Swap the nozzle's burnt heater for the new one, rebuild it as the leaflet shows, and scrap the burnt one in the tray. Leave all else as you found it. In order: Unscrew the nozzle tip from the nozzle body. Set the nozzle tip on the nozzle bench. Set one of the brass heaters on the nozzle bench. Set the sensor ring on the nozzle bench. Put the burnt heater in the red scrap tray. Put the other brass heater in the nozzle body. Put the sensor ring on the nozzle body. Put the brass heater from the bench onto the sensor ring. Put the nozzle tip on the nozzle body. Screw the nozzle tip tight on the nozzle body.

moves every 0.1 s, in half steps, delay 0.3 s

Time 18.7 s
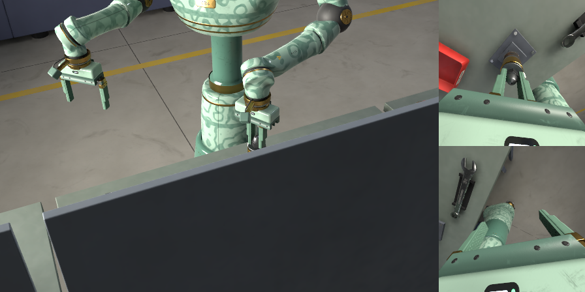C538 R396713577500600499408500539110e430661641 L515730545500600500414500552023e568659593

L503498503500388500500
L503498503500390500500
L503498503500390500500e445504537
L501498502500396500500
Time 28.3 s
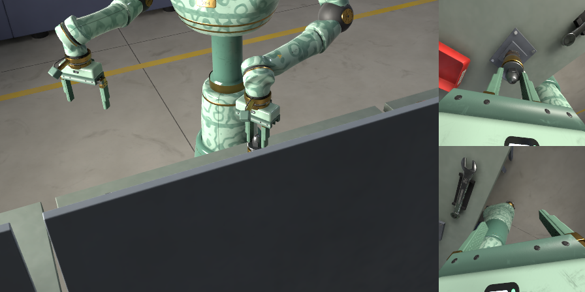C538 R396712577500600499408500539110e430661641 L516729545500600500435500576036e572657588

L499500502500610500500
L500500500500610500500
L500498500500610500500
L500498500500612500500
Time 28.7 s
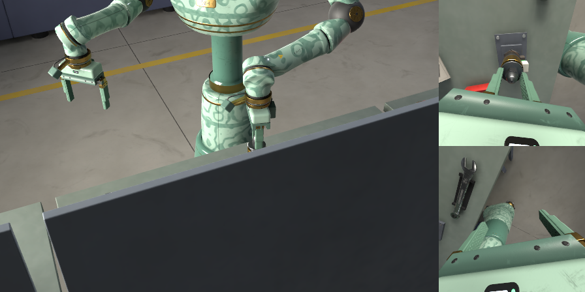C538 R396712577500600499408500539110e430661641 L516729546500600500510500600036e575653580

L500498500500612500500
L502500501500610500500
L499500502502610501500
L500500500502612501500
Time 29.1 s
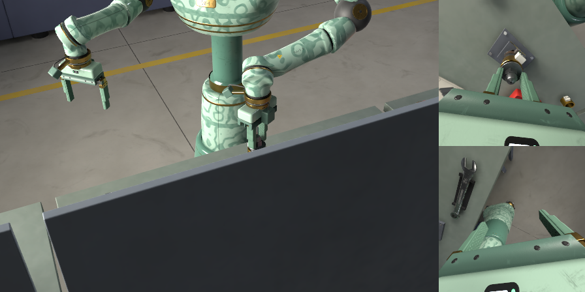C538 R396712577500600499408500539110e430661641 L516729545500600500572500570036e577650575

L500498500500612500500
L500498500499610502500
L500498500499610502500
L502500501500604500500e502490486
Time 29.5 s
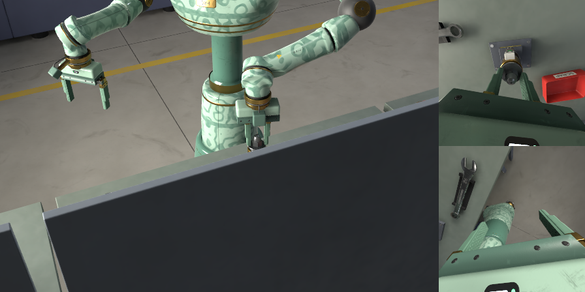C538 R396712577500600499408500539110e430661641 L516729545500600500599500486036e578645568

L499500502500566500500
L500498500500524500500
L500498500500504500500
L500500500500500500475
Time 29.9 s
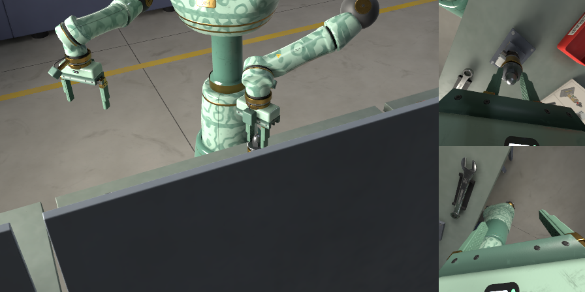C538 R396712577500600499408500539110e430662641 L516729545500600500563500422036e578643565

L499500502
hold
hold
L500500500500492500500
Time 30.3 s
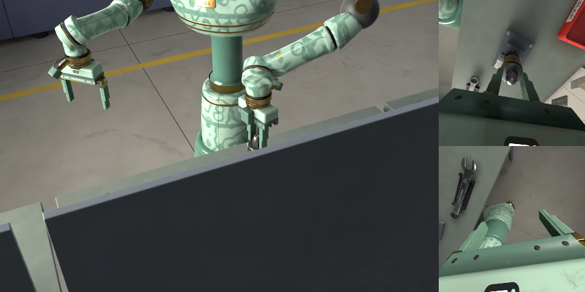C538 R396712577500600499408500539110e430662641 L516729545500600500559500419028e578642564

L500500500500454500500
L500498500500414500500
L500498500500394500500
L500498500500390500500
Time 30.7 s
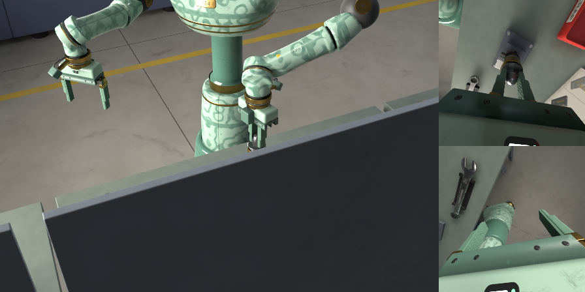C538 R396712577500600499408500539110e430662641 L516729545500600500561500421023e578643565

L502498501500390500500
L502498499500388500500
L502498499500388500500
L502498499500388500500
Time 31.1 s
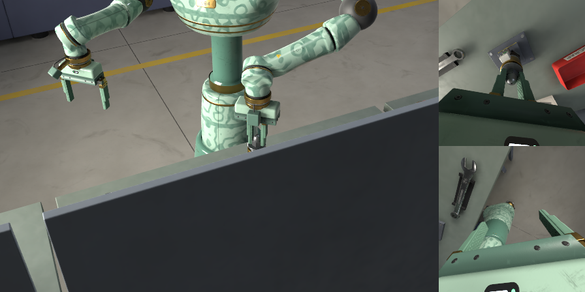C538 R396712577500600499408500539110e430662641 L515729546500600500599500487023e578646569

L504498499500390500500e496520532
L504498499500390500500
L504498499500388500500
L504498499500388500500
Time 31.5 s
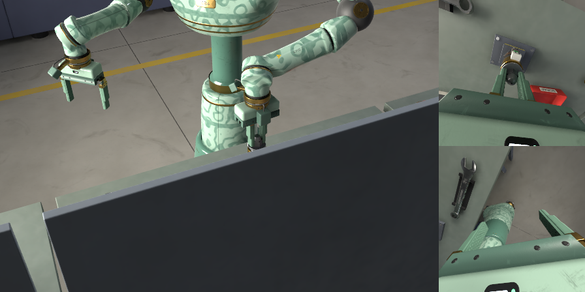C538 R396712577500600499408500539110e430662641 L515729546500600500583500555023e577649573

L506498502500388500500
L506498502500388500500
L506498502500390500500
L506498502500390500500
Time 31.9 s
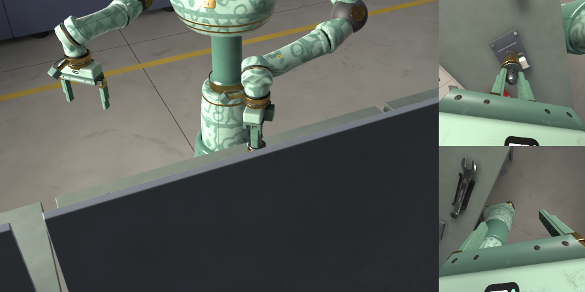C538 R396712577500600499408500539110e430662641 L515729545500600500518500598023e575653579

L505498503500390500500
L505498503500388500500
L505498503500388500500
L505498503500388500500
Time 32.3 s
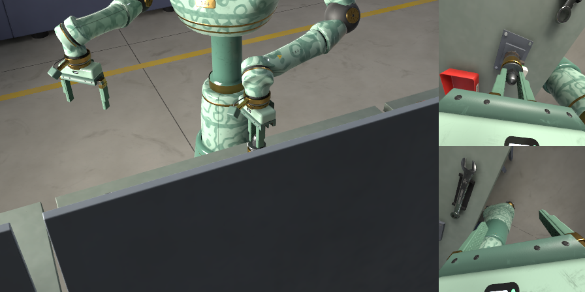C538 R396713577500600499408500539110e430662641 L515729545500600500442500581023e572657587

L503498503500390500500
L503498505500390500500
L503498505500388500500
L503498505500388500500
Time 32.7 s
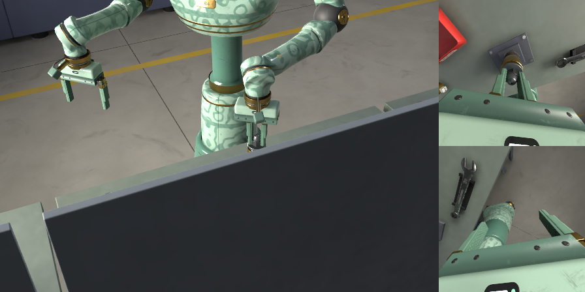C538 R396713577500600499408500539110e430662641 L515728545500600500401500514023e566660595

L501498502500390500500
L501498502500396500500
L501498502500434500500
L501498502500474500500
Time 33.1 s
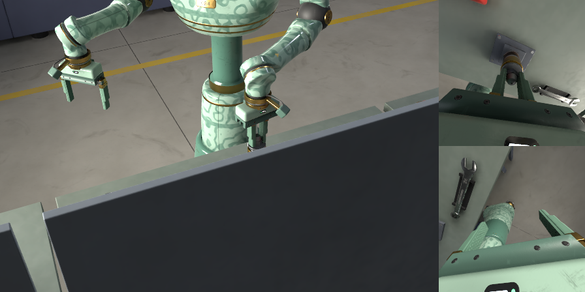C538 R396712577500600499408500539110e430662641 L516728545500600500421500438023e556663605

hold
hold
L501498502500502500513
hold
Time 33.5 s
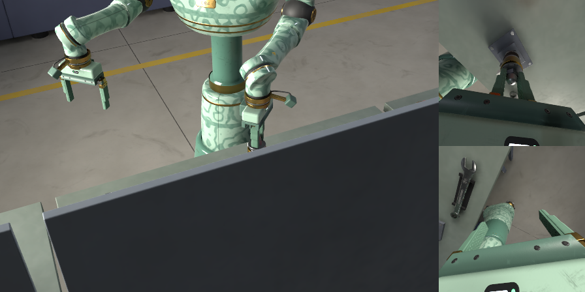C538 R396713577500600499408500539110e430662641 L516728545500600500460500408023e548664610

hold
hold
L498500499500508500500
L498500499500546500500e532500481
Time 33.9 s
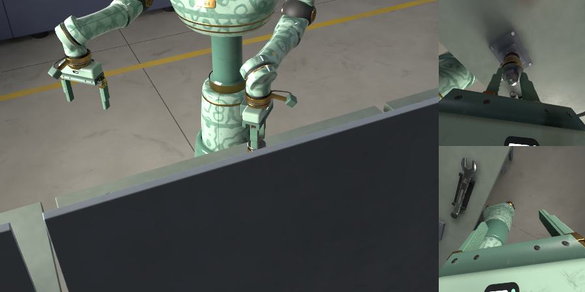C538 R396712577500600499408500539110e430662641 L516728546500600500460500408036e548664610

L498498499500586500500
L502498501500606500500
L502500501501610502500
L500500500502612501500
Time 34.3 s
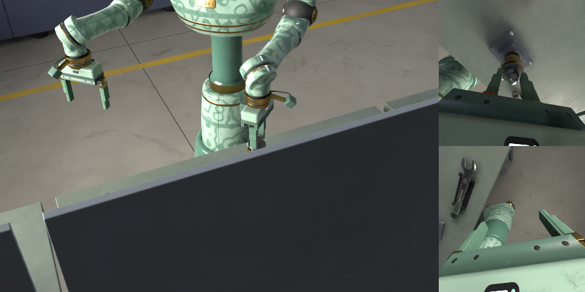C538 R396712577500600499408500539110e430662641 L516728546501600500442500419036e553663607

L500500500500612500500e552486451
L500500500500612500500
L500500500501610502500
L499498502502610501500
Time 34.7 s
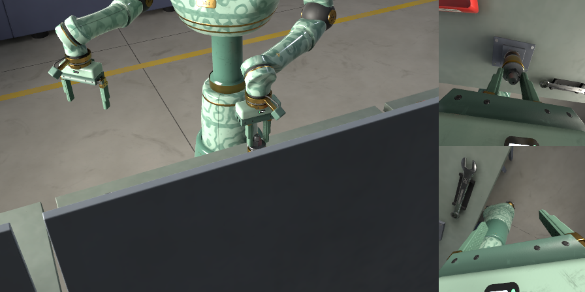C538 R396712577500600499408500539110e430662641 L516728545500600500401500486036e564661598

L500498500500610500500
L500500500500610500500
L500500500502610501500
L500500500502612501500
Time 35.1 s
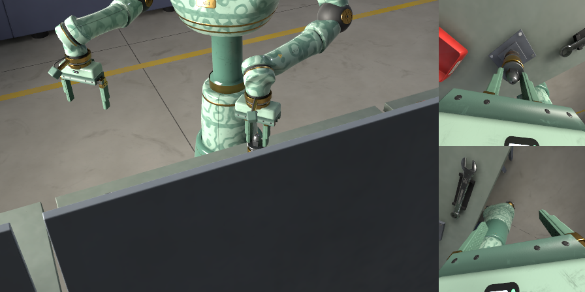C538 R396712577500600499408500539110e430662641 L516728545500600500415500553036e570659591

L502498501500612500500
L502498501499610502500
L500498500499610502500
L499500502500610500500
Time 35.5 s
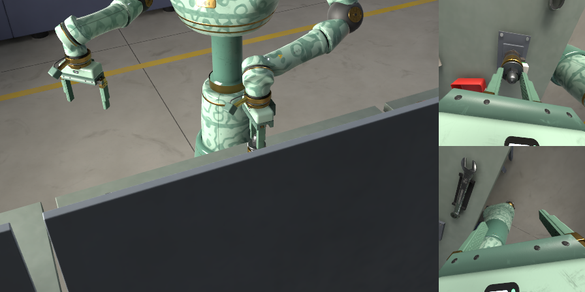C538 R396712577500600499408500539110e430662641 L516728545500600500490500599036e575653581

L500500500500612500500
L500500500500612500500
L500498500500610500500
L500498500500610500500
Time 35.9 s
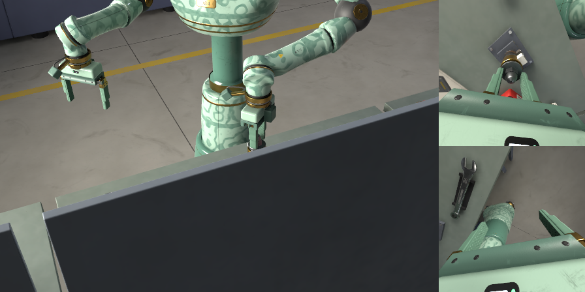C538 R396712577500600499408500539110e430662641 L516728546500600500556500583036e577650576

L499498502500610500500
L499500502500612500500e500488484
L500500500500612500500
L500500500500610500500
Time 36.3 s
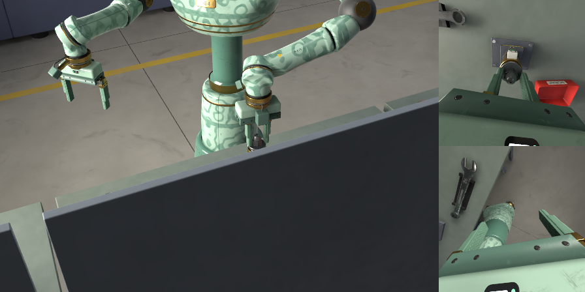C538 R396712577500600499408500539110e430662641 L516728545500600500600500507036e578645568

L500498500500602500500
L500498500502566501500
L500498500502526501500
hold
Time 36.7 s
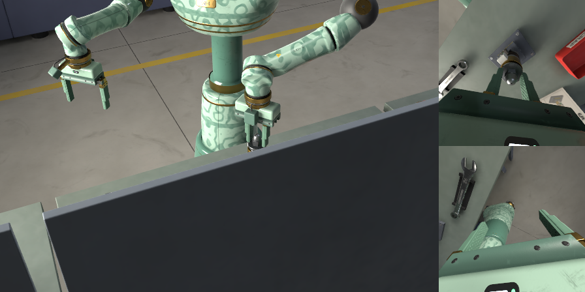C538 R396712577500600499408500539110e430661641 L516728545500600500580499440036e578643566

L500500500500500500475
hold
hold
hold
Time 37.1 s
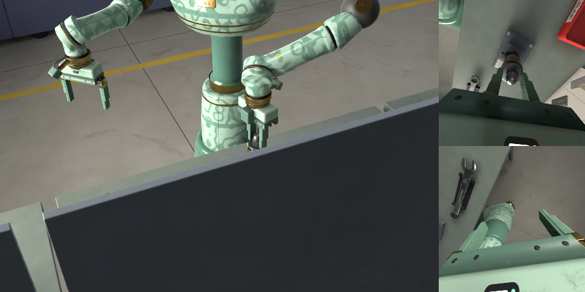C538 R396712577500600499408500539110e430661641 L516728545500600500559500419036e578642564

L500500500500492500500
L500500500500454500500
L500500500500414500500
L500500500500394500500
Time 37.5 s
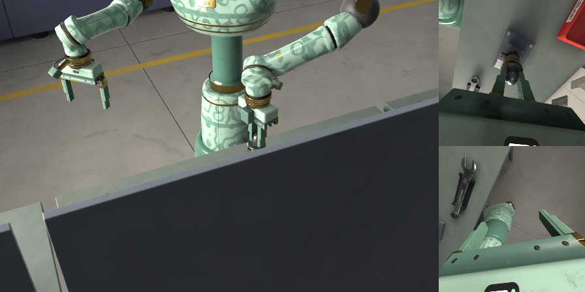C538 R396712577500600499408500539110e430661641 L516728545500600500559500419023e578642564

L502500501500390500500
L502500501500388500500
L502500501500388500500e499520529
L502500499500388500500
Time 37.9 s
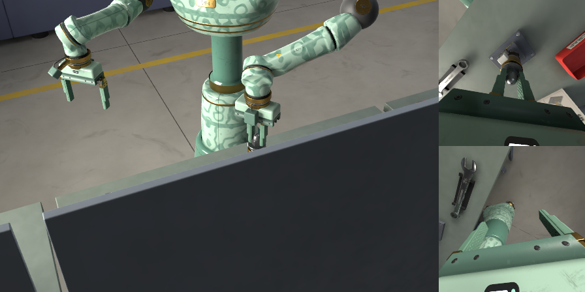C538 R396712577500600499408500539110e430661641 L516728546500600500595500468023e578645567

L502500499500390500500
L504500499500390500500
L504498499500388500500
L504498499500388500500
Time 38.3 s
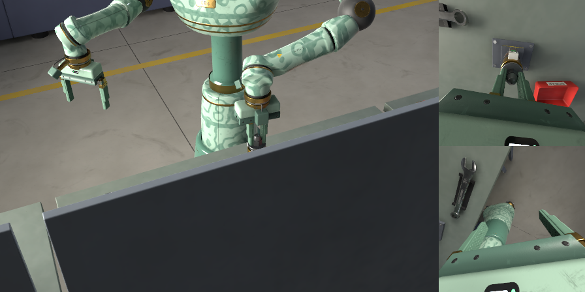C538 R396712577500600499408500539110e430661641 L515728546500600500589500546023e578648573

L504498501500388500500
L506498502500390500500
L506498502500390500500
L506498502502388501500e484522539
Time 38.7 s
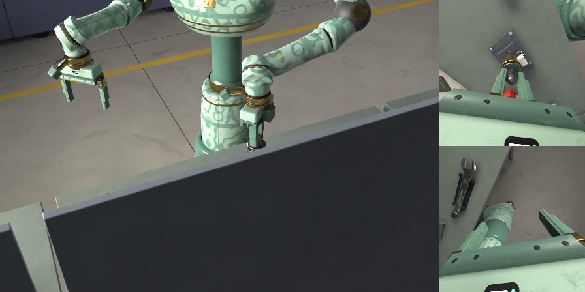C538 R395713577500600499408500539110e430661641 L515728545500600500528500596023e576652579

L506498502502388501500
L505498503500390500500
L505498503502390501500
L505498503502388501500
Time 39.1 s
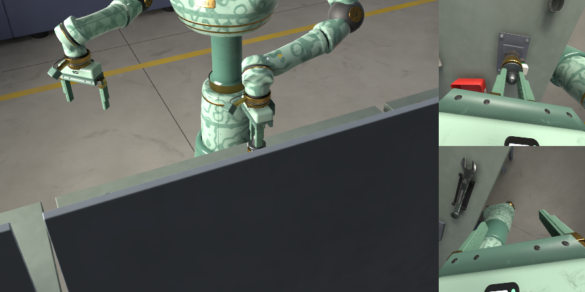C538 R395713577500600499408500539110e430662641 L515728545500600500450500587023e573656586

L505498503502388501500
L503498503502388501500
L503498503502390501500
L503498503502390501500
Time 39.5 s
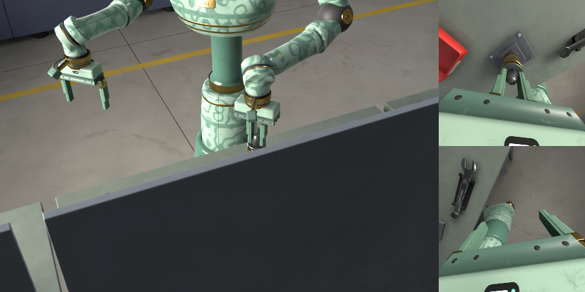C538 R396713577500600499408500539110e430662641 L515728545500600499403500524023e567660595

L503498503502390501500
L503498503502388501500
L501498502502396501500e447504536
L501498502502434501500
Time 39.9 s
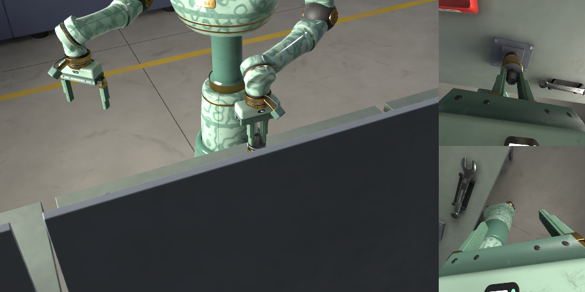C538 R396712577500600499408500539110e430662641 L516728545500600499415500447023e557663604

L501498502500474500500
hold
hold
L501498502500500500500
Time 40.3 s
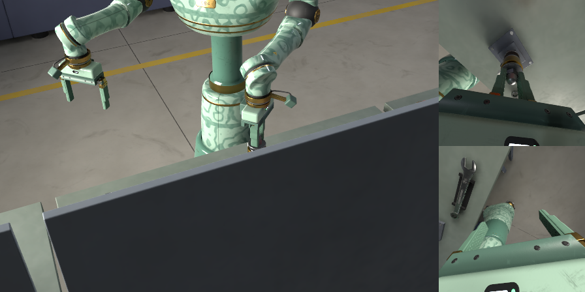C538 R396712577500600499408500539110e430662641 L516728545500600500458500409023e550664609

hold
hold
hold
L501500502500502500513
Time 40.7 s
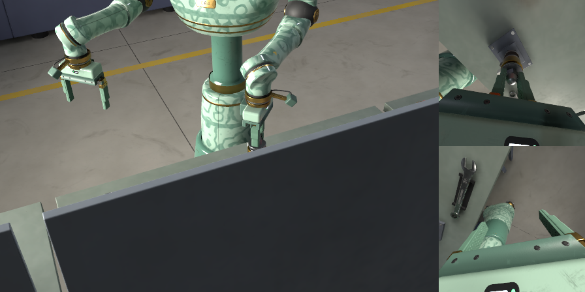C538 R396712577500600499408500539110e430662641 L516728545499600500462499408023e549664609

hold
L498498499500504500500
L496498499501534498500
L496498499501572498500
L498498499500592500500
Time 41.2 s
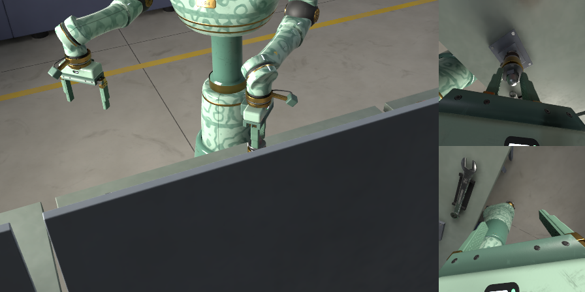C538 R396712577500600499408500539110e431662641 L516728546499600500461499408036e550664609

L500500500499596502500e553494462
L502500501500596500500
L502500501502594501500
L500498500502564501500
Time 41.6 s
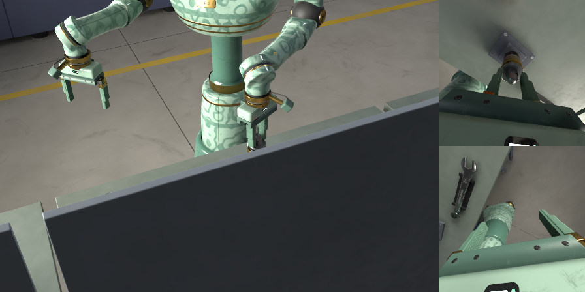C538 R396712577500600499408500539110e430662641 L515728545500600500421500438036e558663604

L500500500500528500500
hold
L499500502500500500475
hold
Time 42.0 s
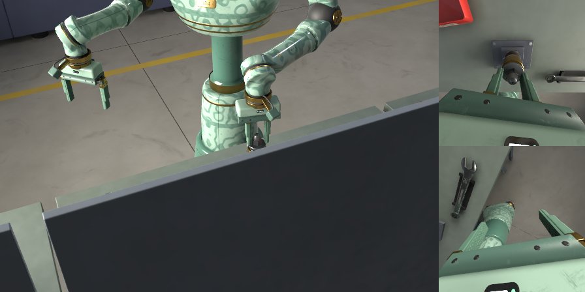C538 R396712577500600499408500539110e430662641 L516728545500600500401500488036e564662598

hold
hold
L502500501500498500500
L502500501500490500500
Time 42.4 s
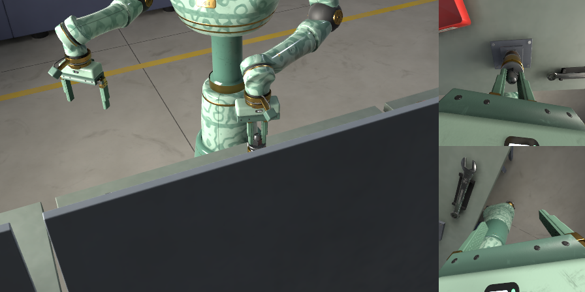C538 R396712577500600499408500539110e430662641 L515728545500600500401500489023e564662598

L502498501500480500500
L502496501500482500500
L502494501
L502494501500498500500
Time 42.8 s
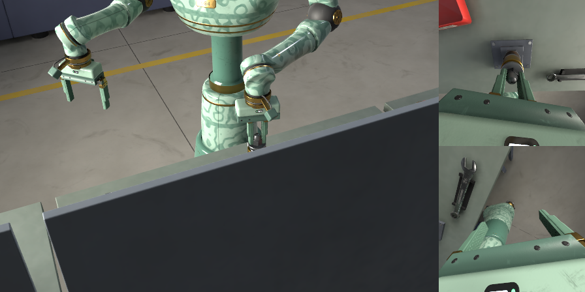C538 R396712577500600499408500539110e430662641 L515728545500600500402500482023e563662599

hold
hold
hold
L530482512500496500500
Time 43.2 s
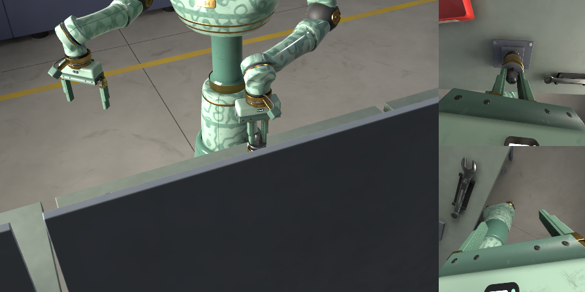C538 R396712577500600499408500539110e430662641 L516727545500600500402500478023e563662600

L564466525500492500500
L592476536500492500500e579484545
L603500541500490500500
L605522542500490500500
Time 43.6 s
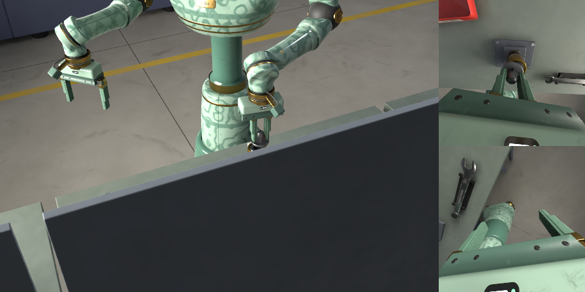C538 R395713577500600499408500539110e430662641 L522724548500600500403500476023e568661604

L603534541500492500500
L599544540501494498500
L597550540501492498500
L595552539500492500500
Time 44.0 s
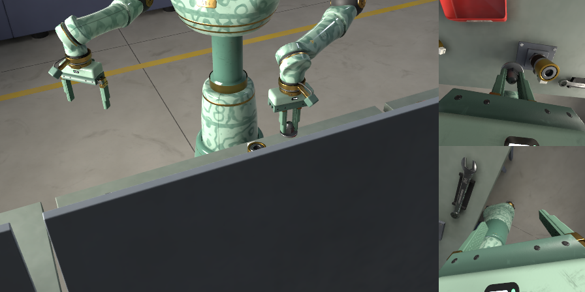C538 R396712577500600499408500539110e430662641 L543727556499600500405499470023e585656613

L594556537500494500500
L575572530500496500500
L552590522500496500500
L528600513
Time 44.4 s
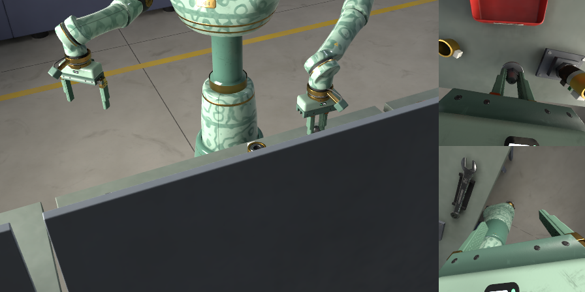C538 R396712577500600499408500539110e430662641 L563738564500600500406500465023e595649619

L507594504
L498566501
L496536501500500500513
hold
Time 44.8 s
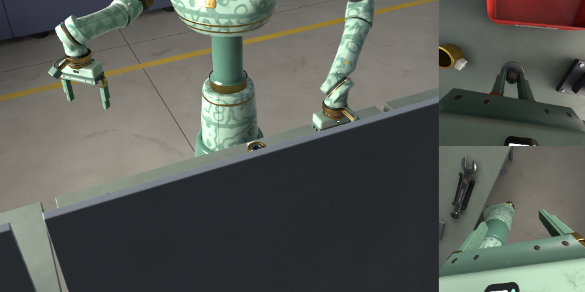C538 R396712577500600499408500539110e430662641 L571756567500600500407500463023e592651618

L498502501
hold
hold
hold
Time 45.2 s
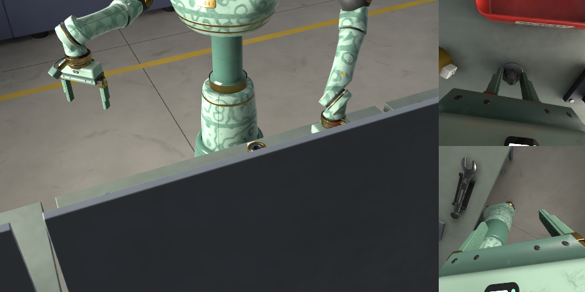C538 R396712577500600499408500539110e431662641 L570763567500600500407500463036e586655613

L500454500
L495410497
L478396490
L453410482500500500536
L429426471
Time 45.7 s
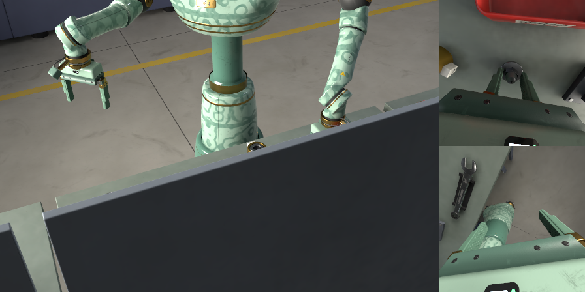C538 R396712577500600499408500539110e430662641 L570757567500600500407500463036e591652617

L412440463
L405448461
L403450460
L403454460
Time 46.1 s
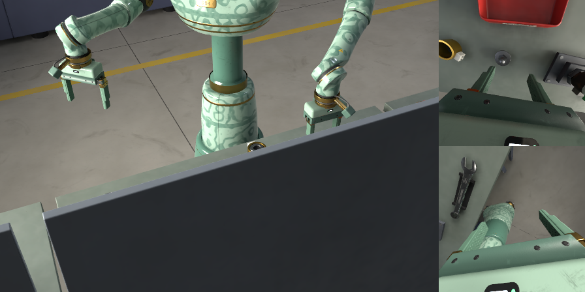C538 R396712578500600499408500539110e430662641 L562741564500600500407500463072e592651619

L401462460
L399474459
L398488461
L408512464
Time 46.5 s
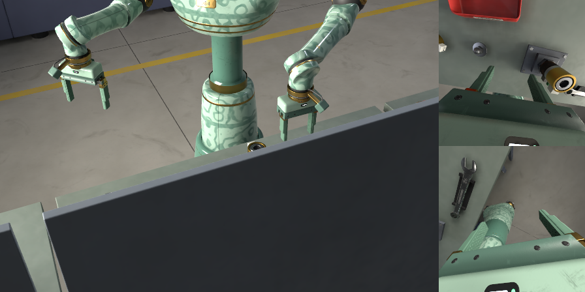C538 R396712577500600499408500539110e431662641 L539730555500600500407500463072e577659612

L425532472
L458546485
L487548495
L502534501
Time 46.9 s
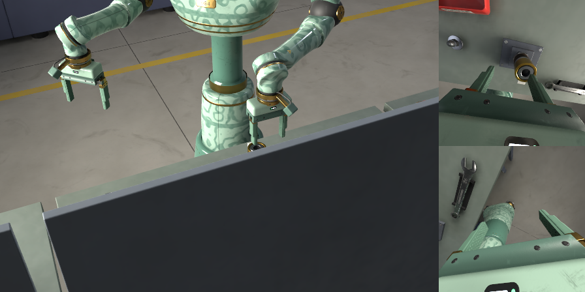C538 R396712577500600499408500539110e431662641 L521729547500600500407500463072e564662604

hold
hold
L500498500498500499467
hold
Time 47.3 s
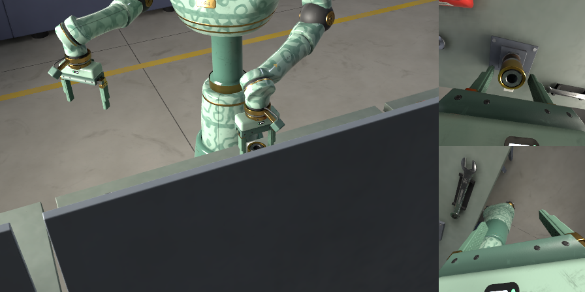C538 R396712577500600499408500539110e430662641 L515737545500600501407500463072e559662600

L500500500500500500500
L502500501
hold
hold
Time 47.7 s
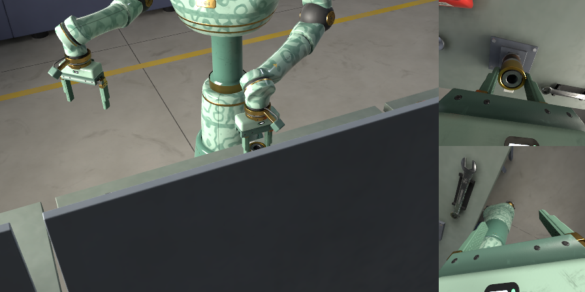C538 R396712577500600499408500539110e430662641 L515738545500600500407500463051e559662600

L502466501
L505432503e512500516
L517426521e525500531
L535444542
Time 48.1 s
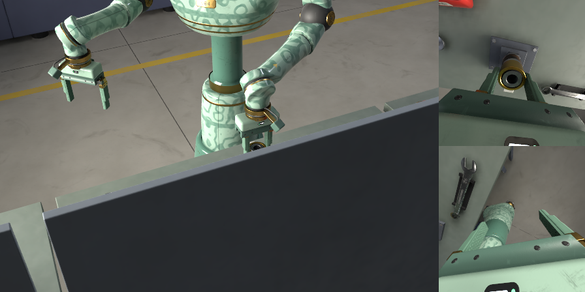C538 R396712577500600499408500539110e430662641 L516737545500600500407500463051e559662600

L551472565
L561494578
L564516581
L562532578
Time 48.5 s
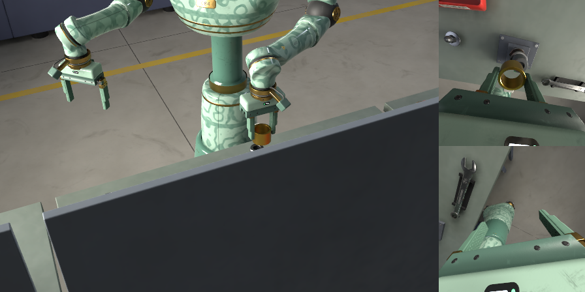C538 R396712577500600499408500539110e431662641 L522724553500600499407500463051e567662610

L557548575
L554558570
L551564565
L547570560
